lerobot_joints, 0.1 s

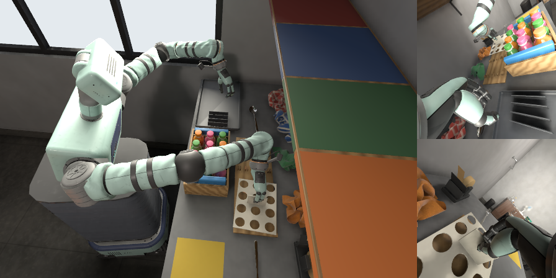R joints 118 27 -120 47 -127 128 -92, 658 -217 858, -3 -17 -98, -16 -97 17, 0, tips 13 34 104, 18 45 105, 3 44 106. L joints 74 78 -36 95 127 -85 6, 585 274 944, 0 0 -100, -62 79 0, 26, tips 13 -20 105, 18 -58 106, 3 -59 105. Torso joints 130. Base. Camera 449 -569 1645, 5 63 -77, 100 -6 1
{"right_j1.pos": 118.1, "right_j2.pos": 26.9, "right_j3.pos": -120.3, "right_j4.pos": 46.8, "right_j5.pos": -127.3, "right_j6.pos": 128.2, "right_j7.pos": -91.6, "right_grip.pos": 0, "right_thumb_x.pos": 13.3, "right_thumb_y.pos": 34.2, "right_thumb_z.pos": 104.2, "right_index_x.pos": 17.9, "right_index_y.pos": 44.9, "right_index_z.pos": 105.1, "right_middle_x.pos": 2.8, "right_middle_y.pos": 43.9, "right_middle_z.pos": 105.6, "left_j1.pos": 73.7, "left_j2.pos": 77.8, "left_j3.pos": -36.3, "left_j4.pos": 94.7, "left_j5.pos": 126.6, "left_j6.pos": -85.0, "left_j7.pos": 6.3, "left_grip.pos": 32, "left_thumb_x.pos": 12.7, "left_thumb_y.pos": -20.3, "left_thumb_z.pos": 104.5, "left_index_x.pos": 17.9, "left_index_y.pos": -58.3, "left_index_z.pos": 105.6, "left_middle_x.pos": 3.2, "left_middle_y.pos": -58.7, "left_middle_z.pos": 105.1, "t1.pos": 129.8, "forward.pos": 0.0, "left.pos": 0.0, "turn_left.pos": 0.0}

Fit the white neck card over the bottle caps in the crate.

{"right_j1.pos": 121.5, "right_j2.pos": 28.4, "right_j3.pos": -120.4, "right_j4.pos": 48.0, "right_j5.pos": -128.7, "right_j6.pos": 131.5, "right_j7.pos": -95.2, "right_grip.pos": 0, "right_thumb_x.pos": 16.8, "right_thumb_y.pos": 63.0, "right_thumb_z.pos": 88.1, "right_index_x.pos": 15.8, "right_index_y.pos": 26.3, "right_index_z.pos": 95.2, "right_middle_x.pos": 4.3, "right_middle_y.pos": 31.3, "right_middle_z.pos": 98.8, "left_j1.pos": 74.1, "left_j2.pos": 78.1, "left_j3.pos": -36.2, "left_j4.pos": 94.8, "left_j5.pos": 126.9, "left_j6.pos": -85.2, "left_j7.pos": 6.5, "left_grip.pos": 32, "left_thumb_x.pos": 12.7, "left_thumb_y.pos": -20.5, "left_thumb_z.pos": 104.3, "left_index_x.pos": 18.0, "left_index_y.pos": -58.4, "left_index_z.pos": 105.5, "left_middle_x.pos": 3.1, "left_middle_y.pos": -58.8, "left_middle_z.pos": 105.1, "t1.pos": 127.6, "forward.pos": 0.0, "left.pos": 0.0, "turn_left.pos": 0.0}
